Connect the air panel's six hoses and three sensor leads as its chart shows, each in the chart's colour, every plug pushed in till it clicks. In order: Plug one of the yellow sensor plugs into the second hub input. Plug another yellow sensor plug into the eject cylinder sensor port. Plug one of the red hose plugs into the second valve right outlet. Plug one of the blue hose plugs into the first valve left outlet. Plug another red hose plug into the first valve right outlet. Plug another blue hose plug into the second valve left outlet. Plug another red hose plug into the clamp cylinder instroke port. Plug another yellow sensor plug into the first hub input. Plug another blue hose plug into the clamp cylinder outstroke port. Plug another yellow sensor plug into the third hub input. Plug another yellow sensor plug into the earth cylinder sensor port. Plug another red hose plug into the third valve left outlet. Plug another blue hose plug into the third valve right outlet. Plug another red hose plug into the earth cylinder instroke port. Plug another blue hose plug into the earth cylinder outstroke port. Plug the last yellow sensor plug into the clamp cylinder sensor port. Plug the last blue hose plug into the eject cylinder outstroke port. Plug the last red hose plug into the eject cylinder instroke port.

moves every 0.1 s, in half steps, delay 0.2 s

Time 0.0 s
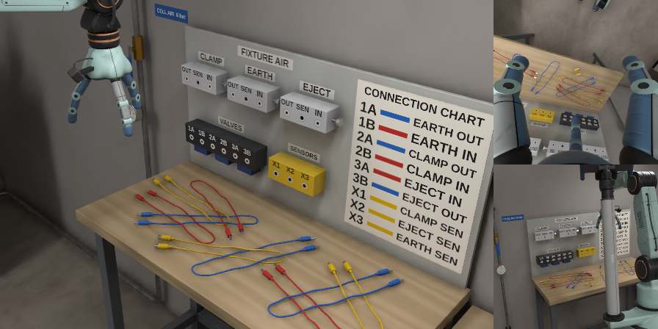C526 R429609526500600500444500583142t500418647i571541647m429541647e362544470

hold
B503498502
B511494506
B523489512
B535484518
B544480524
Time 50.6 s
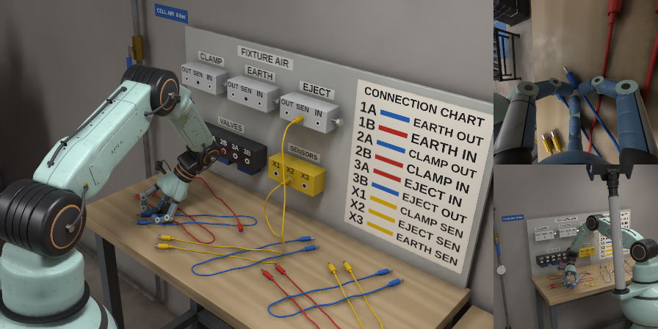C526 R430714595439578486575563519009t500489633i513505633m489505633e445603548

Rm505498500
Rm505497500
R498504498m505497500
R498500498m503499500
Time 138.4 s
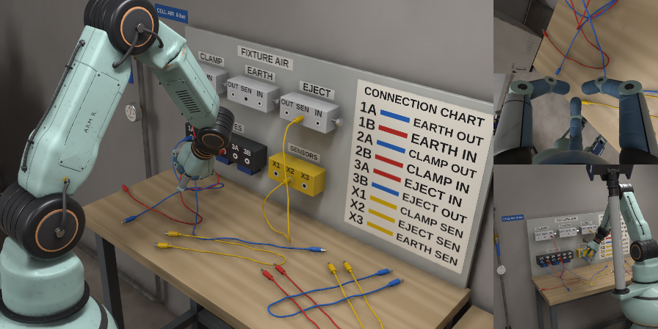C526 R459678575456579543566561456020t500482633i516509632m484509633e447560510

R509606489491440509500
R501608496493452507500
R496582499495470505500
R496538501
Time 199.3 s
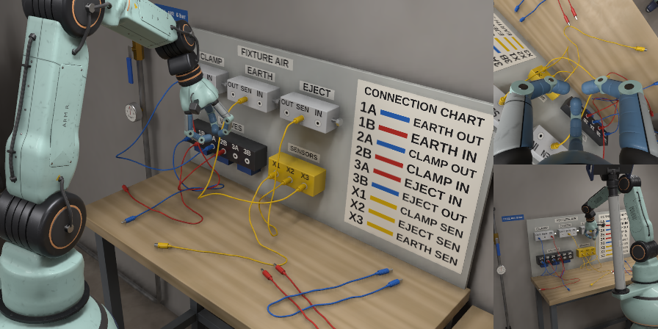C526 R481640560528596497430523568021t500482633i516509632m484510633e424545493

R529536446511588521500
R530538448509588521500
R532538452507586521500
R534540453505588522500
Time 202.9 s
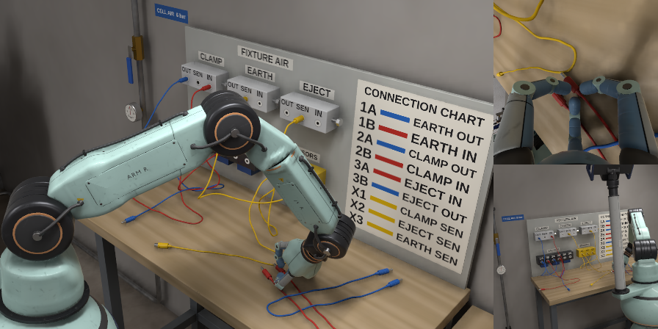C526 R521714533462578551546563438013t500486633i513506632m486506633e490598493

Rt500500499i495499500m505499500
Rt500499500i495499500m505499500
Ri499501500m503500500
Rt500503499i496500498m504500498
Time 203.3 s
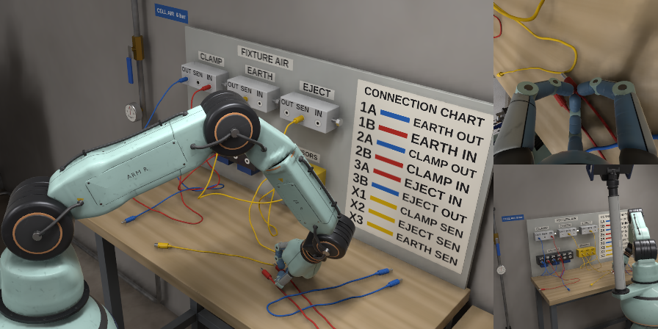C526 R521714533462577551546563438008t500487633i511504633m490504633e490598493

Rt500505498i495499496m505499496
hold
Rt500504498
R498504502
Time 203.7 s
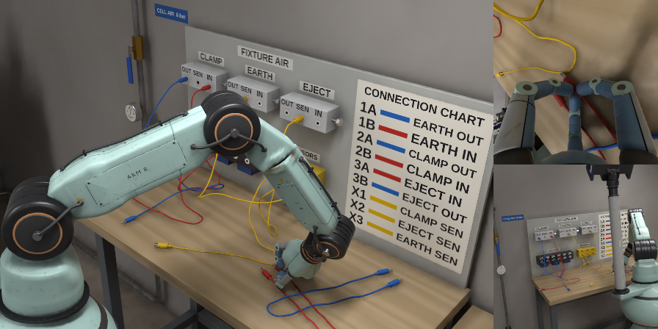C526 R521714533462577551546563438006t500488632i510504632m490504633e490598493

hold
R498502502i495499497m506498496
R498496502i494498496m507498495
R498490502
R500472502t500503499i492497495m508497494
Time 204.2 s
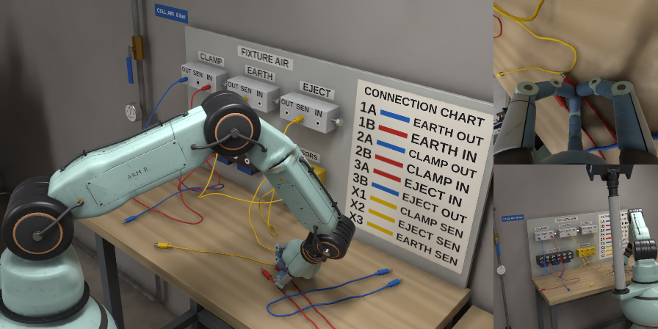C526 R520713534462577551546563438005t500490631i510504632m490504633e490598493

R500454502m509496493
R500460500t500503499i491497494m510496493
R498484500500498500500m510496492
R500498500t500504498i491497494m509497494
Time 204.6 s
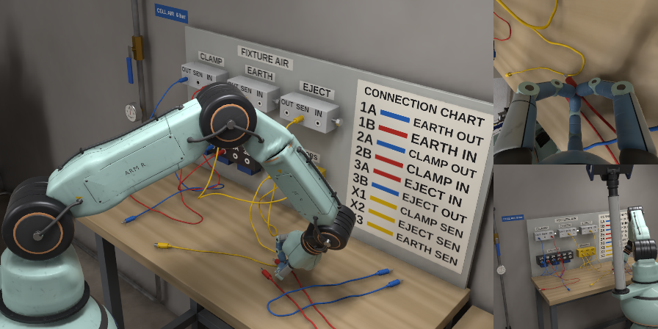C526 R520706534462577551546563438002t500491630i509503632m491503632e488592492

hold
hold
Ri490496494
hold
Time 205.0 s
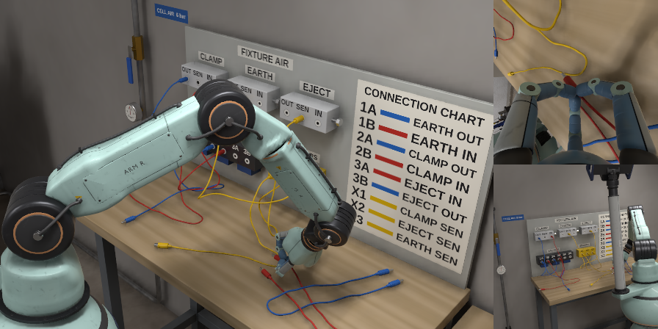C526 R520706534462577551547563438002t500493630i509503632m491504632e488592492

R482482500m510496494
R458460503
R432450505
R414454507498502500500
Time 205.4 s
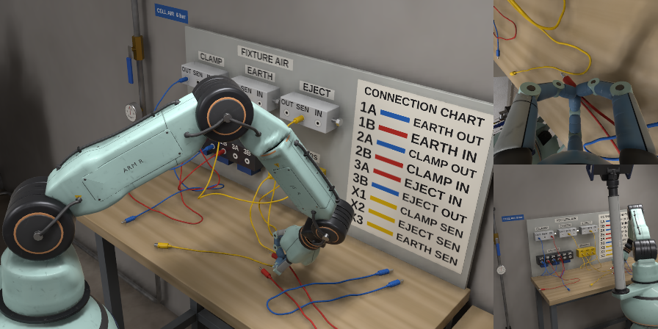C526 R516702534462577551547564438001t500492630i509503633m491503633e485587493

R404456508496508501500
R402456509492512501500
R407456512486520502500
R411458517480530501500
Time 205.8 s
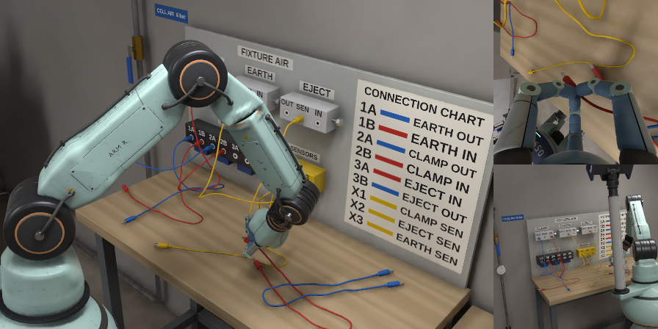C526 R497692536465579550543561434001t500492630i509503633m491503633e471570494

R416460523478538499500
R421464526477544495500
R425470532479546493500
R428476535482544488500
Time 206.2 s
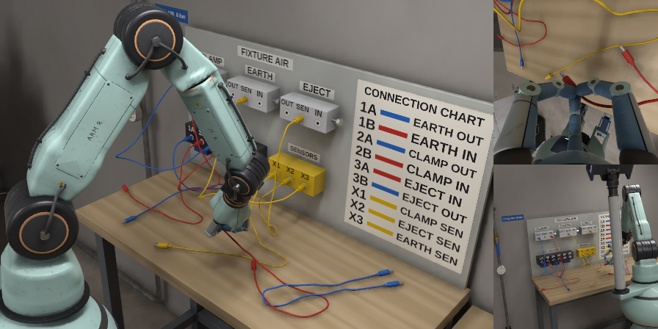C526 R479684540480587545523549416001t500492630i509503633m492503633e450555495

R432482539486534482500
R435484545488522473500
R445488543494506470500
R460492537496496472500
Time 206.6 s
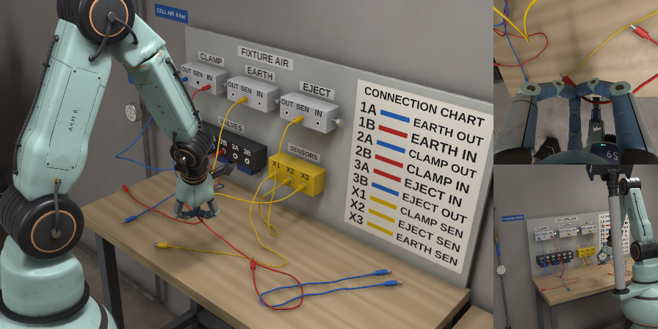C526 R465680549504593537506537407001t500492630i509503633m492503633e431547494

R469496528497492476500
R471498526495490476500
R467500541498492470500
R459500560503496461500
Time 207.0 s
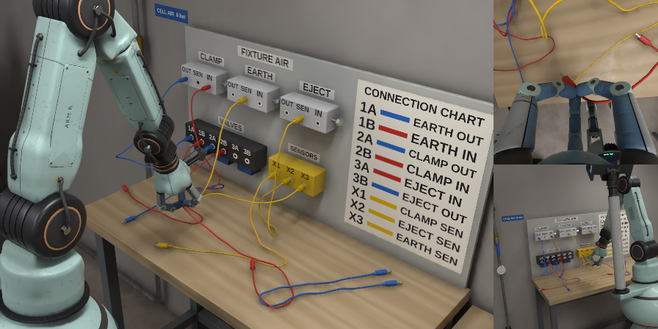C526 R457679556522591535519531407001t500492630i509503633m492503633e425546495

R457502574513512462500
R462508580522530467500
R476514584531544474500
R489518586540554479500
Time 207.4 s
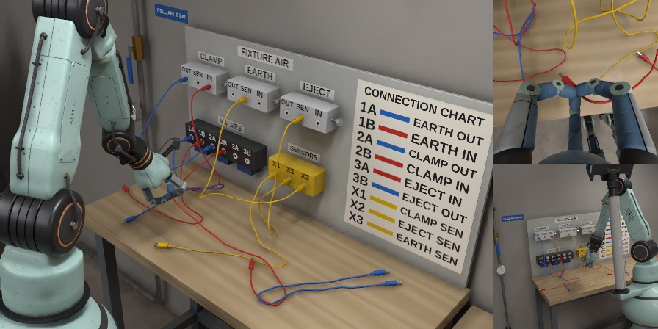C526 R449680572550578538514536408001t500492630i509503633m492503633e420551510

R503520586542552482500
R519520586538544485500
R537516582531532488500
R550508576519522493500
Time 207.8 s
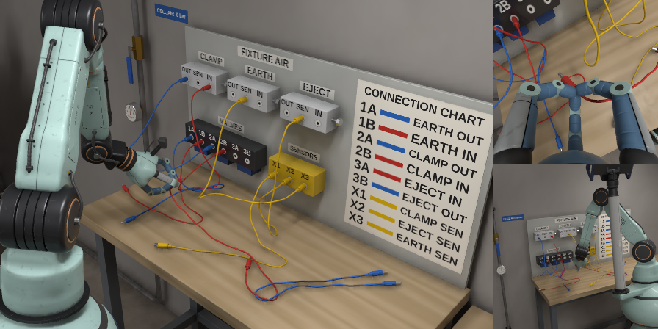C526 R452684591572560536489561421001t500492630i509503633m492503633e414565532

R561500567510510497500
R568498562506504497500
R570496560
R566494560
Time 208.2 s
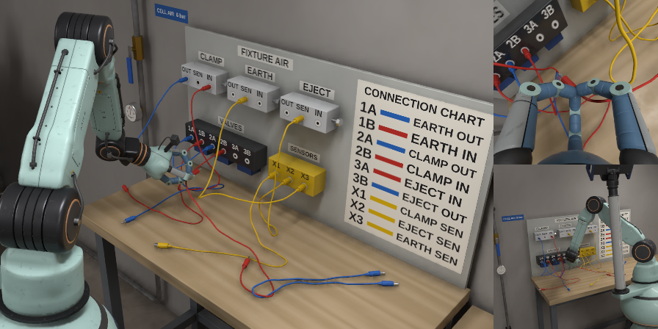C526 R463684604576555534484566427001t500492630i509503633m492503633e418574540

R566494560
R566492558
R548494540
R522496517
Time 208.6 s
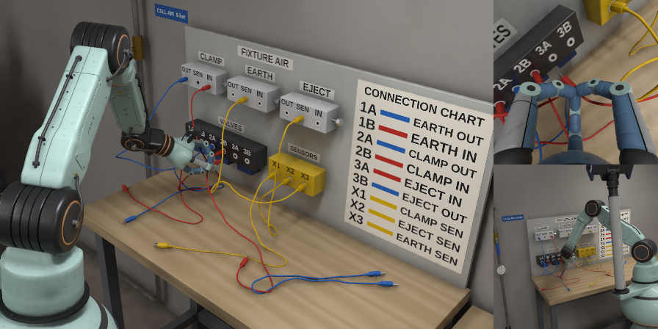C526 R476683617576555534484567427001t500492630i509503633m492503633e424579543

hold
R502498500500498500500
hold
hold
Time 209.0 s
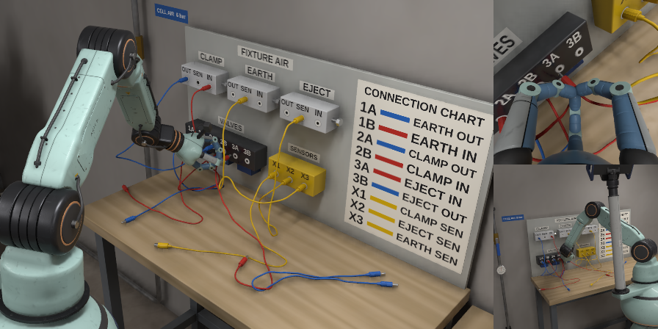C526 R479682619576555534485567427001t500492630i509503633m492503633e426580543

hold
R504496503493510505500
R509494507489518509500
R505498507491514509500
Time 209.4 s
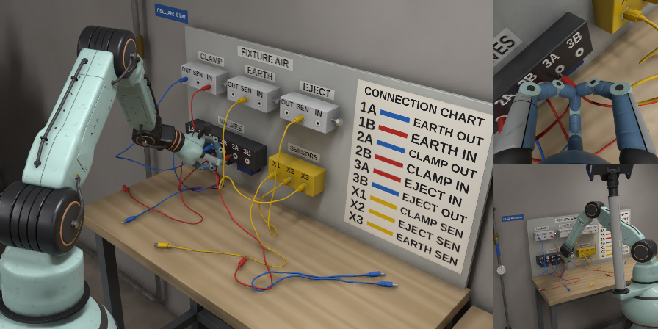C526 R480682620576558529480564426001t500492630i509503633m492503633e426581543

R502500502
hold
hold
R502500502
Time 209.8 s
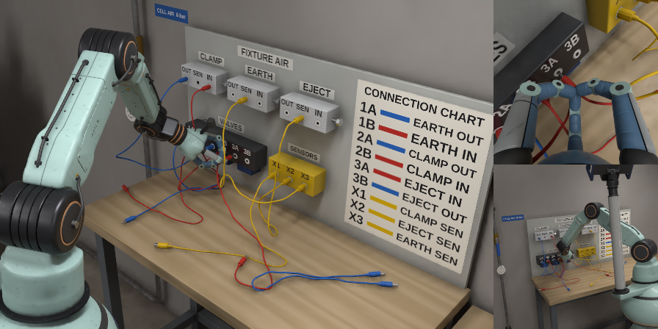C526 R481682620576561524475561425001t500492630i509503633m492503633e426582544

R504502503
R505506505
R505508507
R505504507
